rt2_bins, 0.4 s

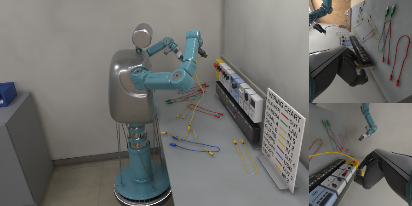R 472 -127 411, 65 15 -74, -23 97 0, 1, tips 19 35 106, 19 57 107, 7 45 62. L 438 347 227, 67 0 -74, 0 100 -1, 11, tips 17 -28 106, 18 -66 108, 6 -44 75. Base. Camera 90 -1732 921, 3 90 -44, 99 -8 -9

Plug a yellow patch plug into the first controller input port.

0 136 174 72 127 128 118 255 128 128 128 128 128 128 128 128 128 128 128 128 128 128 128 224 128 128 128 128 128 128 128 128 128 128 128 128
